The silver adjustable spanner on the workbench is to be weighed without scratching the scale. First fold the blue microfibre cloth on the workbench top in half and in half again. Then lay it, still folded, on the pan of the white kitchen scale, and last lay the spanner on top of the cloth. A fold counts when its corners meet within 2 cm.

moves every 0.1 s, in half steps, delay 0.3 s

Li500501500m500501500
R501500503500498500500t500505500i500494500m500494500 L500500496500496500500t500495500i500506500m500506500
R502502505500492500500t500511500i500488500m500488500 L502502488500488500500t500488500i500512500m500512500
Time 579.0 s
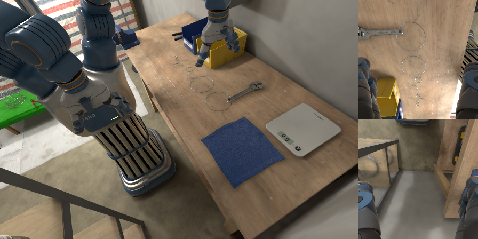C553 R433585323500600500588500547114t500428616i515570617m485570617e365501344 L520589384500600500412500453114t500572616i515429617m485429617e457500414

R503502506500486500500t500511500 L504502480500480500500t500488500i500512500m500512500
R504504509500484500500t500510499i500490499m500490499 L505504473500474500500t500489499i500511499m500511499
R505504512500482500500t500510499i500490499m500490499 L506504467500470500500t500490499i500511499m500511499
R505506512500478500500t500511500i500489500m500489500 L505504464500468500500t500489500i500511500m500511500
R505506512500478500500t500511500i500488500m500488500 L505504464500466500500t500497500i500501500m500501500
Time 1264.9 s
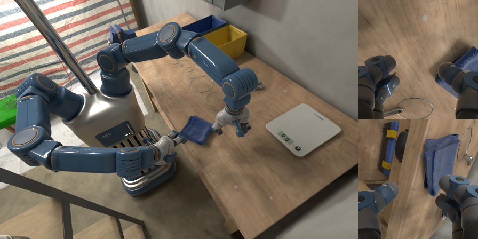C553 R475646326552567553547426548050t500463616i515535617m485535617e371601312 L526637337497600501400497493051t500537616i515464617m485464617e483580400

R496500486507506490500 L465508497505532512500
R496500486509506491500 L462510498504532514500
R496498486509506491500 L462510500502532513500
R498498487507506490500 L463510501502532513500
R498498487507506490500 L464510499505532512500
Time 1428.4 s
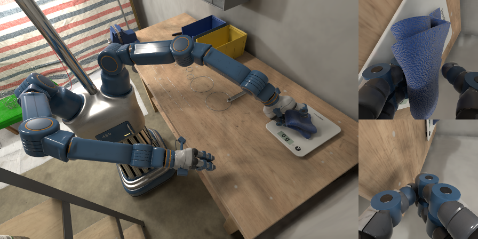C553 R504639306595532496532405499000t500492616i516505618m484506619e380596318 L588646349569566472566426487031t500545617i515493612m485491612e490600412

Lt500502500
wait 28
Lt500503500
Lt500505501
Lt500505501
Lt500505501
Lt500505501
Lt500505500
Lt500506500
Lt500506499
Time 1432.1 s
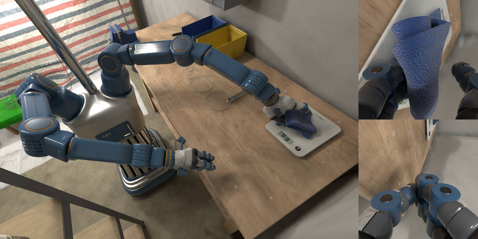C553 R504639306595532496532405499000t500492616i516505618m484506619e380596318 L588646349569566472566426487043t500558618i515493612m485491612e490600412

Lt500506499
Lt500506499
Lt500505499
hold
hold
hold
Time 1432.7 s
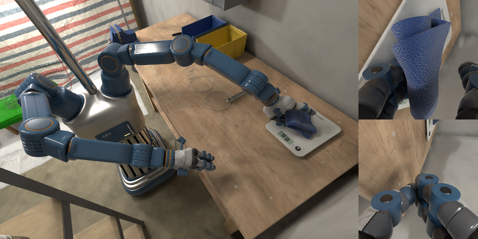C553 R504639306595532496532405499000t500492616i516505618m484506619e380596318 L588646349569566472566426487052t500567617i515493612m485491612e490600412

L495504502506502505500
L491508504511504510500
L486510506513506514500
L480510508516508517500
L477508508515508519500
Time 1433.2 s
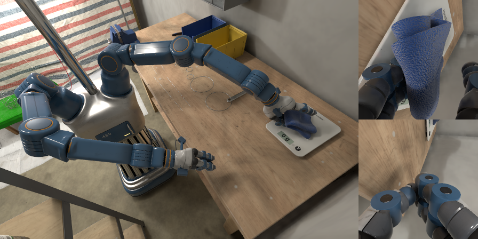C553 R504639306595532496532405499000t500492616i516505618m484506619e380596318 L587647350566570473568429483054t500569616i515493612m485491612e490600411

L477506508513506518500
L480502508509504516500
L484500505507504513500
L491500504505502507500
hold
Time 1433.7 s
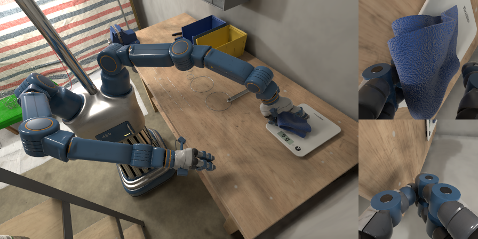C553 R504639306595532496532405499000t500492616i516505618m484506619e380596318 L582649352552583479577444470054t500569616i515493612m485492612e489601406

hold
hold
hold
hold
hold
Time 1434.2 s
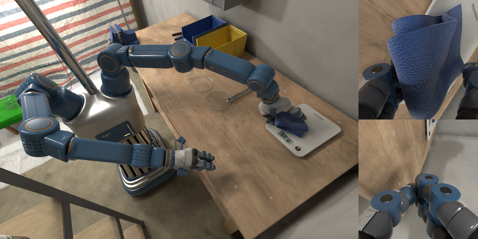C553 R504639306595532496532405499000t500492616i516505618m484506619e380596318 L581649352549585481579447468054t500569616i515493612m485492612e489601404

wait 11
Rt500494500
hold
hold
Rt500483506
Rt500483506
Rt500483505
Rt500482503
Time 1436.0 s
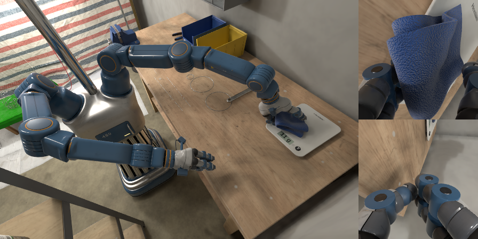C553 R504639306595532496532405499000t500485617i515505618m484506619e380596318 L581649352549585481579447468054t500569616i515493612m485492612e489601404

Rt500482502
Rt500482501
Rt500483499
Rt500485498
Rt500487497
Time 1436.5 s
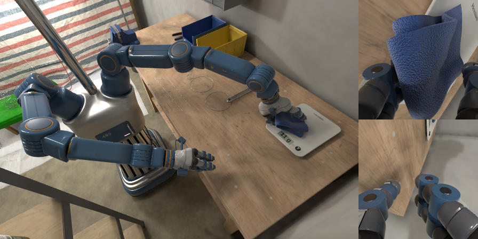C553 R504639306595532496532405499023t500459623i515505618m485506619e380596318 L581649352549585481579447468054t500569616i515493612m485492612e489601404

Rt500496498i500508503m500507503
Rt500508495i500524504m500523504
R499496502t500503496i500543500m500542500
Rt500496496i500545498m500545498
R500496500t500487498i500539497m500538497
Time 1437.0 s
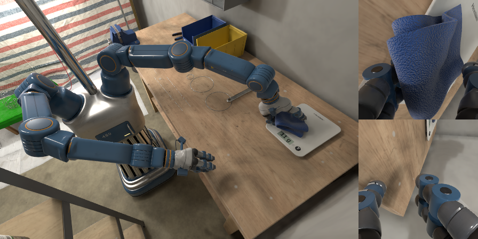C553 R504639306595532496532405499040t500447620i515510620m484510621e380596318 L581649352549585481579447468054t500569616i515493612m485492612e489601404

R500496500t500483499i500529497m500529497
R500496500t500483499i500523497m500523497
R499496502
Ri500511498m500511498
Ri500507498m500507498
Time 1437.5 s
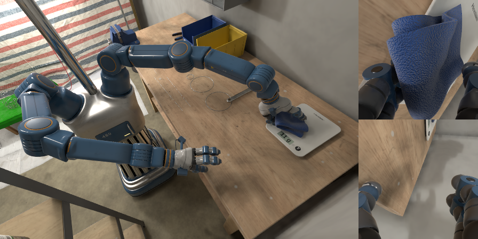C553 R504638306595532496532405499101t500435617i515559620m484559620e380596318 L581649352549585481579447468054t500569616i515493612m485492612e489601404

hold
hold
Ri500501500
R500498500
hold
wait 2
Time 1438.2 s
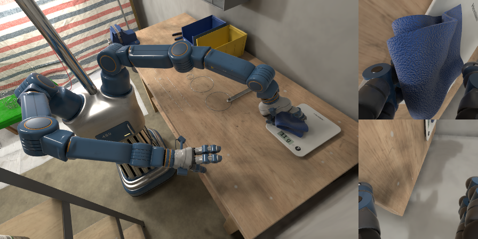C553 R504638306595532496532405499114t500428616i515571617m485570617e380595318 L581649352549585481579447468054t500569616i515493612m485492612e489601404

L505498498498500495500
L509496496495500488500
L514494496492500485500
R499498502 L515492497491500482500
L514490494491502482500
L514490494493502483500
L513490493494500486500
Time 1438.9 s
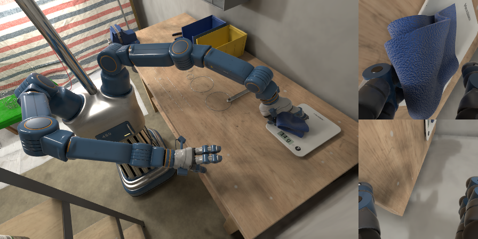C553 R504638306595532496532405499114t500429616i515571617m485570617e380595318 L583649351557579477573439471054t500569616i515493612m485492612e490600410

L509492496496500491500
L505494498498500495500
hold
hold
hold
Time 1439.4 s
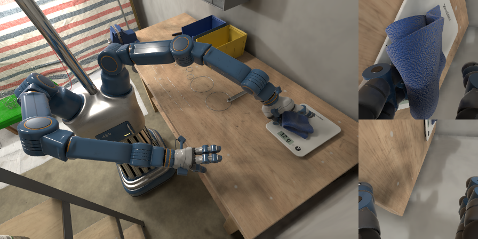C553 R504638306595532496532405499114t500429616i515571617m485570617e380595318 L586647350566570473565429474054t500569616i515493612m485492612e490599412

Li500500501m500501501
Li500498502
Lm500501501
Li500498503m500500502
Lm500499502
Li500498502m500499502
Li500498502m500498502
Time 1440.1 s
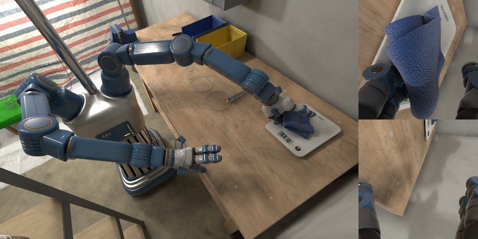C553 R504638306595532496532405499114t500429616i515571617m485570617e380595318 L587647350566570473565428474054t500569616i515492614m485492613e490599412

Li500497502m500498502
Lm500498502
Li500498502m500498502
Lm500498502
hold
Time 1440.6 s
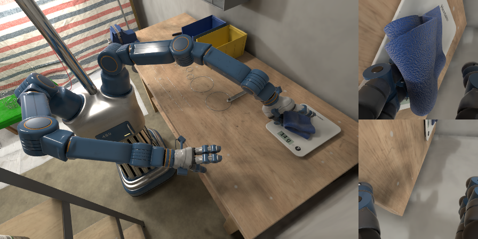C553 R504638306595532496532405499114t500429616i515571617m485570617e380595318 L587647350566570473565428474057t500569616i515488617m485489617e490599412

Lm500499501
L502498501499500497500
L507498499496500491500
L513496498493498487500
L517492498492498485500
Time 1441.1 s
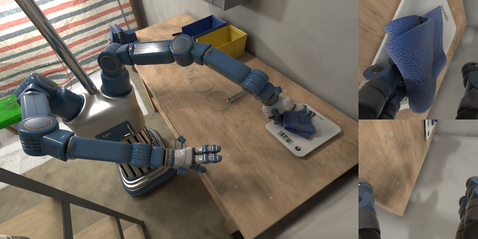C553 R504638306595532496532405499114t500429616i515571617m485570617e380595318 L587646350567569473564428474059t500569616i515487619m485487619e490599412

L516490495493500483500
L514488496494500486500
L509486496495500488500
hold
hold
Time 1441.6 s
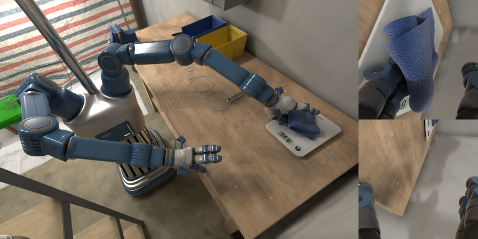C553 R504638306595532496532405499114t500429616i515571617m485570617e380595318 L591645349576558470554418479059t500569616i515487619m485487619e490599413

hold
Li500494501m500494501
L500498500
hold
Li500494500m500494500
Li500494500m500494500
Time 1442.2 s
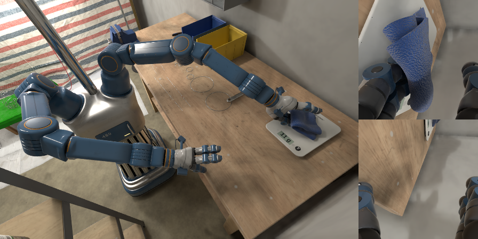C553 R504638306595532496532405499114t500429616i515571617m485570617e380595318 L591644348577555469552417480062t500569616i515484619m485484619e490599413

hold
Li500494500m500494500
Li500494500m500494500
Li500494500m500494500
Li500495499m500495499
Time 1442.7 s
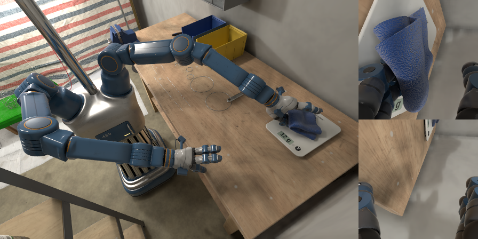C553 R504638306595532496532405499114t500429616i515571617m485570617e380595318 L591644348577555469552417480069t500569616i515477619m485477619e490599413

Li500495499m500495499
hold
Li500498499m500498499
hold
L496500503501500503500i500499498m500500499
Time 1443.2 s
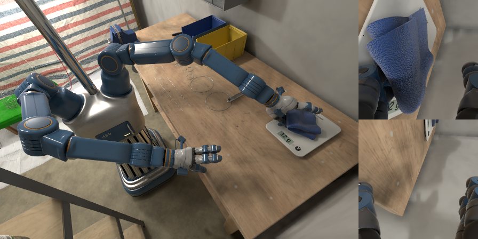C553 R504638306595532496532405499114t500429616i515571617m485570617e380595318 L591644348577555469552417480076t500569616i515470618m485470619e490599413

L488502505504500509500i500500499
L479502509506500514500i500499499
L472502510509502518500
L468502513509502521500i501498501m500499500
L467502512509500521500
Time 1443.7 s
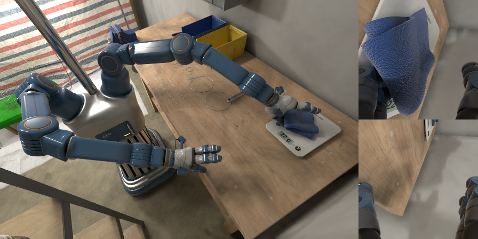C553 R504638306595532496532405499114t500429616i515571617m485570617e380595318 L589644349574561471557421478076t500569616i515471617m485471617e490598414

L469500511508500520500i500500501
L477498510505500516500
L485500508503500511500
hold
L497500501501500503500
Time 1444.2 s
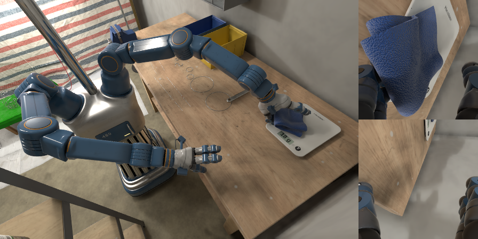C553 R504638306595532496532405499114t500429616i515571617m485570617e380595318 L581644352562575475569434472077t500569616i515469618m485470617e490594417

hold
hold
L511496497498500495500
L520496492497500489500
L525496491494500486500
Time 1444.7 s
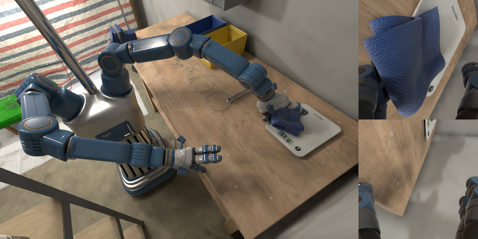C553 R504638306595532496532405499114t500429616i515571617m485570617e380595318 L580645352559577476571436471077t500569616i515469618m485470617e490594416

L528496490494500486500
L528494490494498486500
L526494489494498486500
L526492489494500486500
L525488491496500486500
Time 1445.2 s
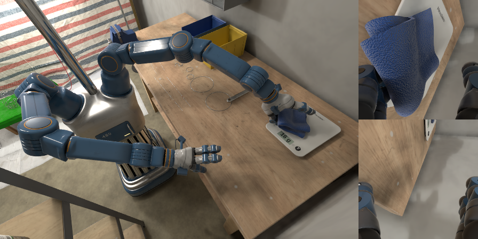C553 R504638306595532496532405499114t500429616i515571617m485570617e380595318 L587644350568568473563427475077t500569616i515470618m485470617e490597413

L521486491497500489500
L516482495497500492500
L508488497
hold
hold
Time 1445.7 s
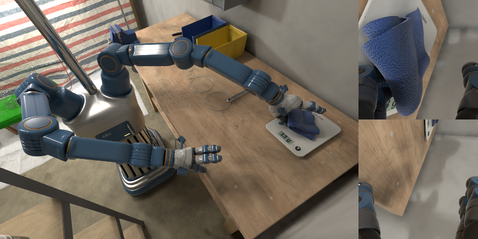C553 R504638306595532496532405499114t500429616i515571617m485570617e380595318 L593641347575559470555420478077t500569616i515469618m485470617e489600408

hold
Li500493500m500492500
Li500492500
Li500492500m500492500
Li500492500m500491500
Li500492500m500492500
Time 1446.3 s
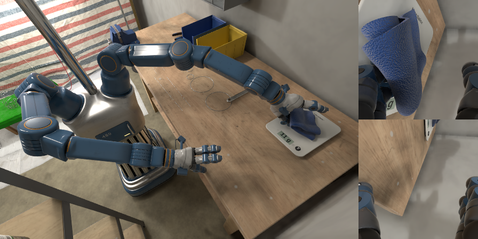C553 R504638306595532496532405499114t500429616i515571617m485570617e380595318 L593640347575559470555419478081t500569616i515466618m485465618e489601407

hold
Lm500496500
hold
hold
hold
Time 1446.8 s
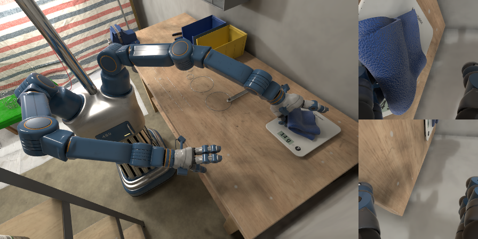C553 R504638306595532496532405499114t500429616i515571617m485570617e380595318 L593640347575559470555419478090t500569616i515457618m485456618e489601407

hold
L500498500
L501498498
hold
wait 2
L502492501497500496500
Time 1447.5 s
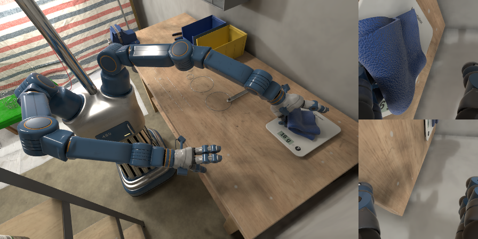C553 R504638306595532496532405499114t500429616i515571617m485570617e380595318 L594640347575559470555419478091t500569616i515456618m485455618e489601406

L504486500497500494500
L504484500497500494500
L503486499497500496500
L503492499499500497500
hold
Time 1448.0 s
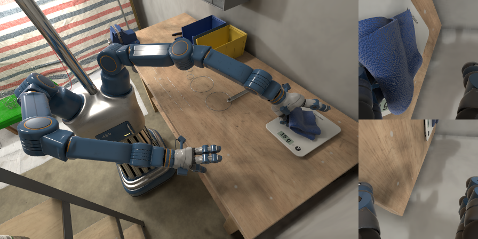C553 R504638306595532496532405499114t500429616i515571617m485570617e380595318 L594638347577556469552417479091t500569616i515456618m485455618e489600407

hold
L499498502
hold
Li500490500m500491500
Li500488499m500488499
Li500488499
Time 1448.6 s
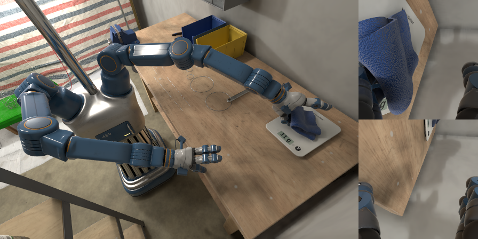C553 R504638306595532496532405499114t500429616i515571617m485570617e380595318 L595637347578555469551416480091t500569616i515456618m485455618e489600407

Li500491499m500492499
Li500494500m500494500
Li500495500
Li500496500m500497500
Li500496500m500497500
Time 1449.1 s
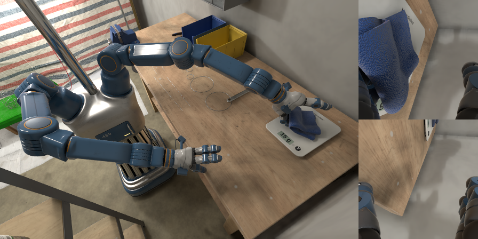C553 R504638306595532496532405499114t500429616i515571617m485570617e380595318 L595637347578555469551416480103t500569616i515443617m485444617e489600407

Lm500497500
Lm500497500
Lm500497500
Lm500498500
hold
L500498500
L503490499497500496500
L505482498497502494500
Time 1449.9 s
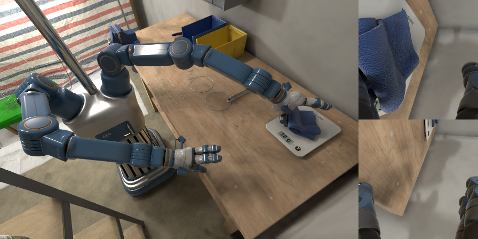C553 R504638306595532496532405499114t500429616i515571617m485570617e380595318 L595637347578555469551416480109t500569616i515437617m485437617e489600407

L507480499497502492500
L507482499497500494500
L504490497
hold
hold
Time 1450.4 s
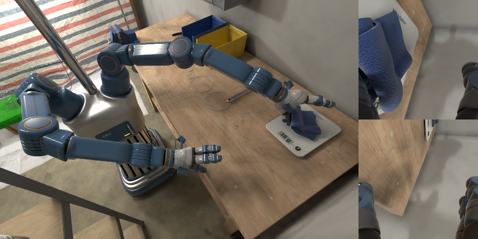C553 R504638306595532496532405499114t500429616i515571617m485570617e380595318 L596633346580550467547414481109t500569616i515437617m485437617e489599408

L499498502
L499498502501500498500
hold
hold
Li500500501m500500501
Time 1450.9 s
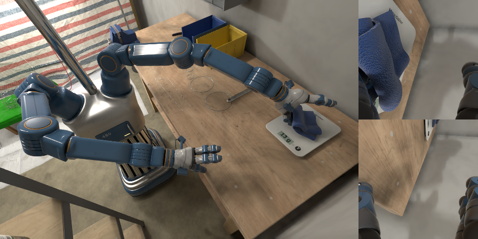C553 R504638306595532496532405499114t500429616i515571617m485570617e380595318 L596633346580550467546413481109t500569616i515437617m485437617e489599408

Li500494499m500494499
hold
Li500493498m500494498
Li500494498m500494498
Li500495498
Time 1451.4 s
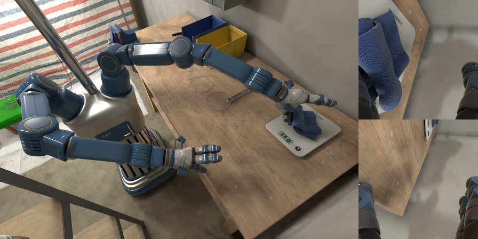C553 R504638306595532496532405499114t500429616i515571617m485570617e380595318 L596633346581549467546413481113t500569616i515434617m485433617e489599408

Li500495498m500496499
Lm500496499
Li500497499
Li500497499m500497499
Lm500498499
hold
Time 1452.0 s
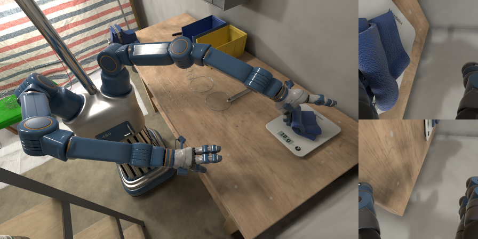C553 R504638306595532496532405499114t500429616i515571617m485570617e380595318 L596633346581549467546413481114t500569616i515426615m485425615e489599408

Li500499500
L496502503500500504500
L492504503503500508500
L488506505505498512500
L484508505506500514500
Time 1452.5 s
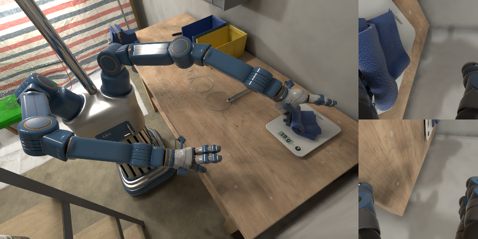C553 R504638306595532496532405499114t500429616i515571617m485570617e380595318 L596633346580551467547414481114t500569616i515423614m485424614e489599408

L483508507506500514500
L485506508506500514500
L486502506505500512500
L486504504503500511500
L491502504503500508500
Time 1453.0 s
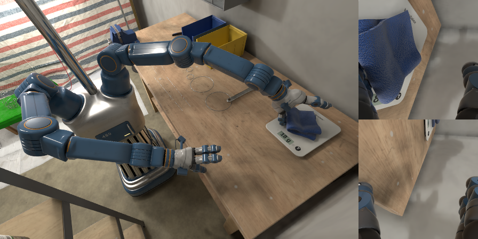C553 R504638306595532496532405499114t500429616i515571617m485570617e380595318 L593635348573562471557421477114t500569616i515423614m485423614e489598407

hold
hold
L486498506501500503500
L473494513503500504500
L475476518
